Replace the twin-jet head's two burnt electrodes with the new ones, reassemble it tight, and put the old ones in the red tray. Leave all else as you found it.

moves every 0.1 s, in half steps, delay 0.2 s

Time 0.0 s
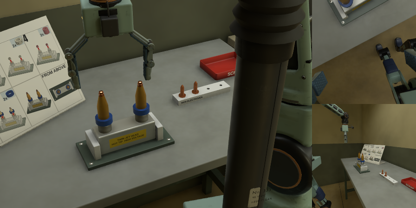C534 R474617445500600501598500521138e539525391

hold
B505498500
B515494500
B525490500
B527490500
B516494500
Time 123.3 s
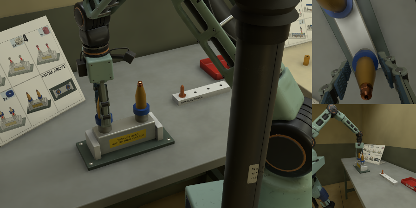C534 R461663482501600500549500413056e505546423

R500500500500384502500
R500500500498384502500
R500500500498384502500
R500500500500386502500
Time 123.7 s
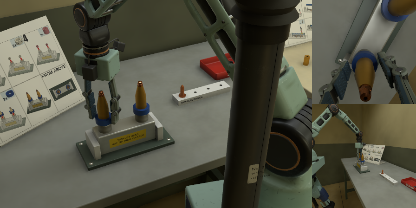C534 R461663482500600500599500483056e510545429

R500500498500386502500
R500500500500384500500
R500500500500382500500
R500500500500384502500
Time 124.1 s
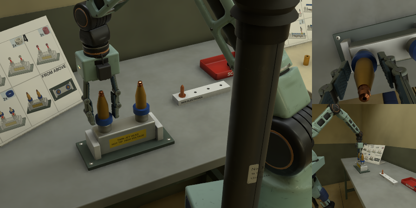C534 R461663482500600500577500564056e515545433

R500500500500386502500
R500500500500386502500
R500500500498384500500
R500500500500386500500e517508521
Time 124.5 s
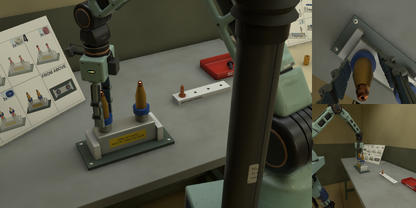C534 R461663482500600501499499600056e520545439

R500500500500386502500
R500500500500386502500
R500500500500384502500
R500500500500386502500
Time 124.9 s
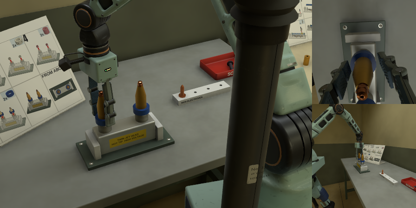C534 R461663482500600500423500564056e525547444

R500500500500386500500
R500500500500384502500
R500500500500384502500
R502500500500384502500
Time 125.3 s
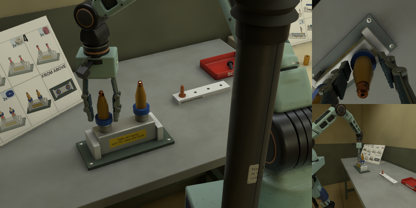C534 R461663482500600500402500482056e530550450

R498500500500394502480
R500500500500434500500
R500500500500476500500
hold
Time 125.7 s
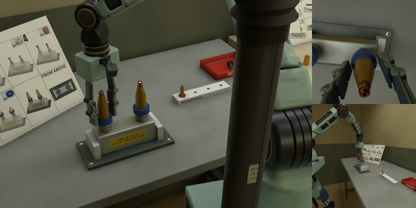C534 R461663482500600500438500422046e534554455

R502500500500500500500
hold
R502500500500508500500
R502500500500548498500
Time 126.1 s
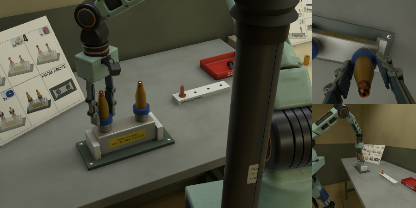C534 R461663482500600500439500421046e534554455

R500500500500590498500
R500500500500608498500
R500500500500612498500
R500500500500614498500
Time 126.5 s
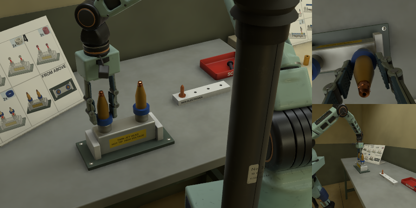C534 R461663482499600500406499465046e531551451

R498500498500610496500
R498500498498610496500
R498500500498612496500
R496500500498612496500
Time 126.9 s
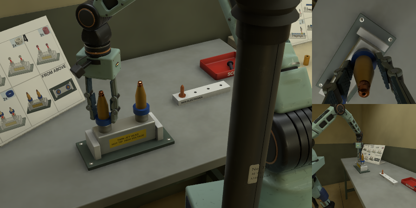C534 R461663482499600500412499547046e527547445

R496500500498612496500
R496500500498614496500
R494500502498612498500
R494500502498614498500
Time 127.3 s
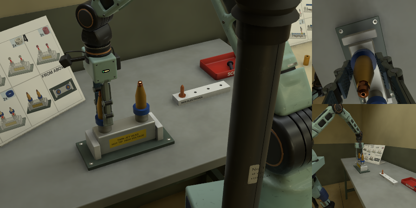C534 R462663482499600501477499597046e522545439

R494500504498614498500
R496500504498612500500
R496500506500614500500
R496500506502610500500
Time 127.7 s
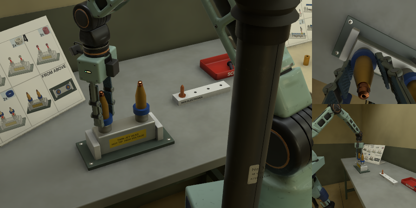C534 R461663482501600500559500581046e516545434

R496500506502610500500
R498500506502614500500
R498500506502614498500
R498500508502612498500
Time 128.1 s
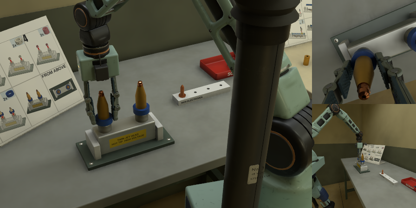C534 R461663481500600499600500510046e512544430

R500500508502610496500
R500500508502612496500
R502500506502612496500
R502500506500614496500
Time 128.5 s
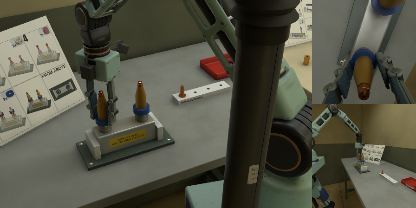C534 R461663481499600500574501432046e507545425

R502500506500614496500
R502500506498614496500
R504500504498612496500
R502500504500602498500
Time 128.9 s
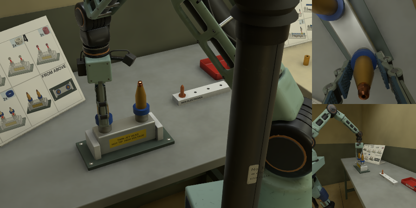C534 R461663482499600500498500400046e502546420

R498500504500588498500
R500498506498574500500
R500500504500564500500
R502500502502548500500
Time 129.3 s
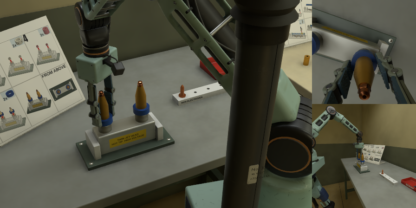C534 R461663482500600499438499421045e498548417

R502500502500534498500
R502500502500522498500
hold
R502500502
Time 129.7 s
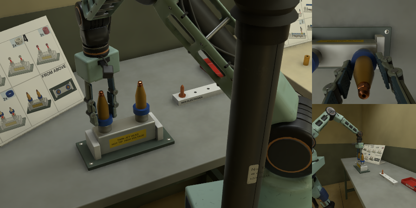C534 R461663482500600499422500438046e496549415

hold
R502500502500504500514
R502500502500504500510
hold
hold
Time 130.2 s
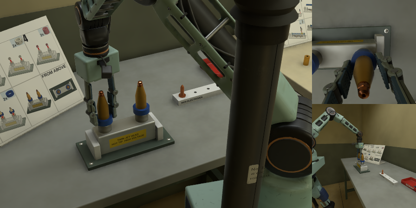C534 R461663482500600500421500439050e496549415

R500496498
R500476498
R500452500e503488478
R498422500e505484468
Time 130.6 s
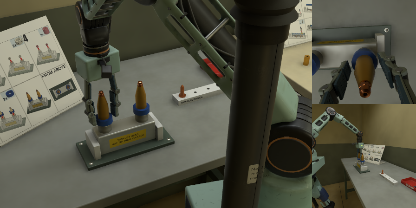C534 R461662482500600500420500440056e497548415

R498404498500500500504
R502406502500502500500
R512422506500504498500
R537448518500512498500
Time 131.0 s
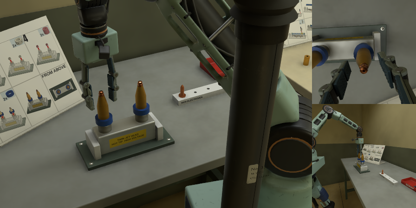C534 R461644482499600500420499440058e500543409

R567470529498518500500
R590490540498522500500
R592506542500522500500
R575516533500518498500
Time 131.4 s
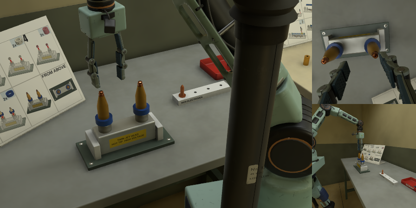C534 R472634487500600500414499448060e506539410

R553518524500514498500
R523512513
R506504504500502500500
R500502498
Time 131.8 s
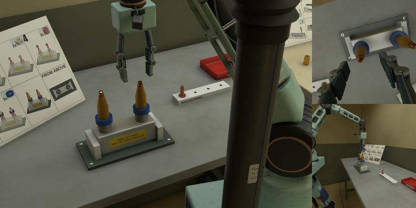C534 R486637493500600500408500460060e508539414

hold
R500502500
R498514498
R498534498
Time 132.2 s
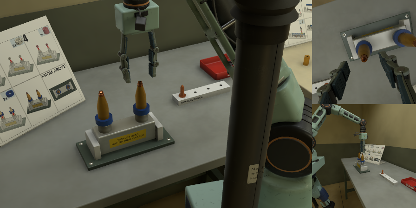C534 R486638493500600500408500460060e508539414

R500556498
R500570498
R500576500
R502572500
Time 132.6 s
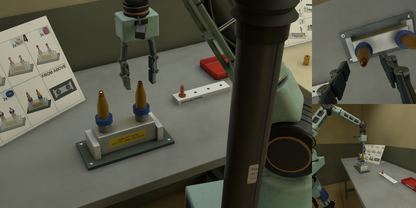C534 R486647493500600499408500460060e505542416

R502558498
R500538500
R500518500
R500506500
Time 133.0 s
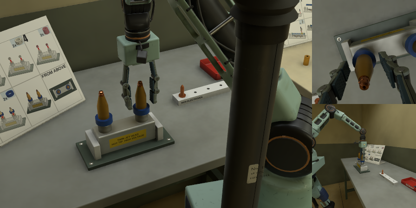C534 R486661493500600499408500460060e501547420

hold
R500500500500500500476
R500498500
hold
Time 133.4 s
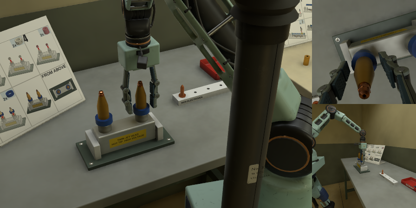C534 R486662493500600500409500460060e501547420

hold
hold
hold
hold
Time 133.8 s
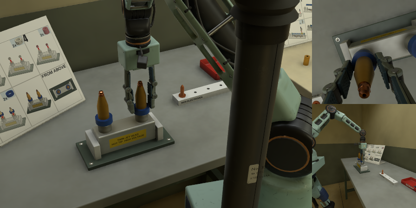C534 R486662493500600500409500460046e501547420

hold
R500500500500452500500
R500500500500404500500
R500500500500384502500
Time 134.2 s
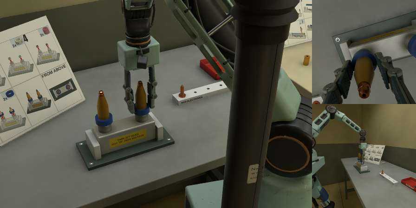C534 R486662493500600500410500456046e502546421

R500502498500384502500
R498502498500384502500
R498502498498384502500
R498502498498384502500
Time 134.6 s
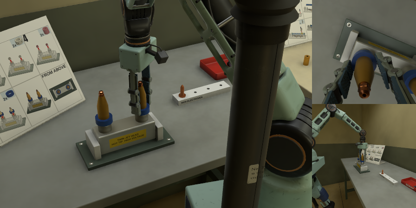C534 R486662493500600500475500403046e509543424

R498502498498384502500
R498502498498384502500
R498502498498384502500
R498502498498384502500
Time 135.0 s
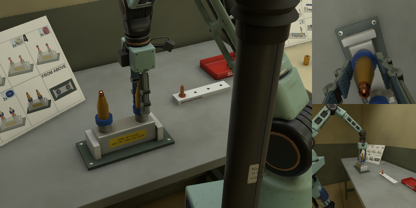C534 R486662493501600501558500418046e515541428

R498502496498384502500
R498502496498386502500
R498502496496384500500e519500517
R500502496496384500500
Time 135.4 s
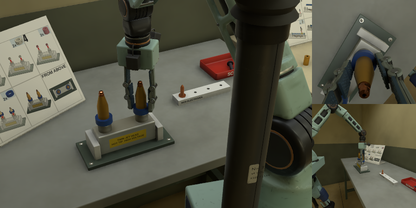C534 R486662493500600501600500492046e521540431

R500502496498384502500
R500502496498386502500
R500502496498384502500
R500502496498386502500
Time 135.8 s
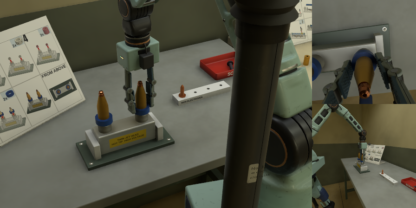C534 R486662493500600501570499572046e526540435

R500502496498384502500
R500502496498386500500
R500502498498384500500
R500502498496386502500
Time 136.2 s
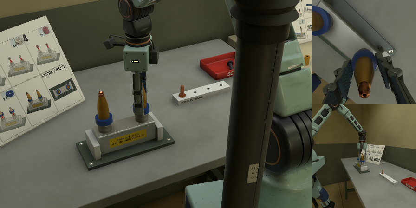C534 R486662493500600501490499599046e532541439

R500502498498386502500
R498502498498384500500
R498502498498384500500
R498502498498384502500e523512521
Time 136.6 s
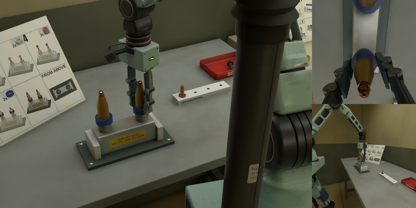C534 R486662493500600501418499557046e538542443

R498502498498386502500
R498502498500386502500
R498502498500394502514
R498502498498434502510
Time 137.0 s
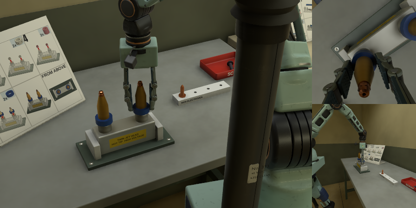C534 R486662493500600500404500473046e544545447

hold
R500500502500496500500
hold
hold
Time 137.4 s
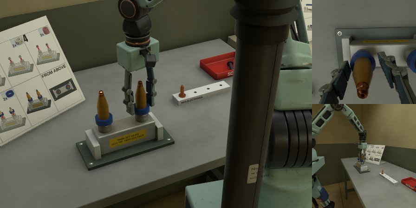C534 R486662493500600500422500437056e546546449

hold
R500500500500550500500
R500500500500598500500
R500500498500614498500
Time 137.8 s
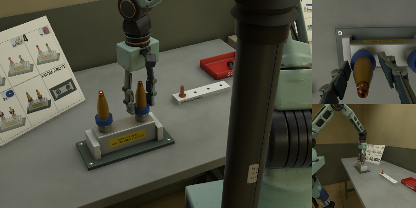C534 R486662493500600500414500449056e545546449

R500500498500616498500
R500500500500616498500
R500500500500616498500
R500500502500614500500
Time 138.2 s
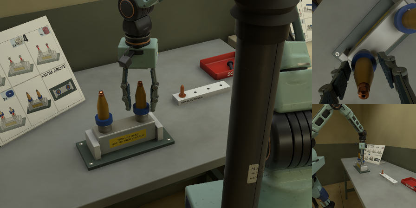C534 R486662493500600500406500533056e539543444

R500500500500616500500
R500500500500614498500
R500500500500614498500
R500502500500614498500
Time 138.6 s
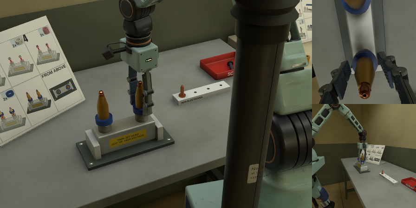C534 R486662493500600500465500594056e533541440

R500502500500616498500
R500500500500616498500
R500500500500616498500
R500500500500616500500
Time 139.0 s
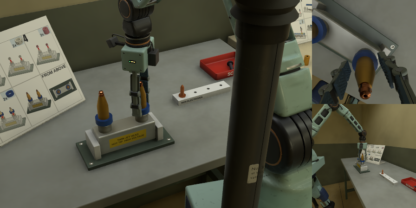C534 R486662493500600500548500588056e527540436

R500500500500616500500
R502500500500616498500
R500500500500616498500
R500500500500616498500
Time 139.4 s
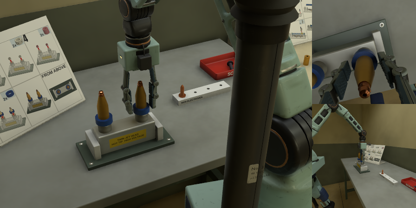C534 R486662493500600500598500519056e522540432

R500500500500616498500
R500500500500614500500
R500500500500616500500
R500500500500614498500
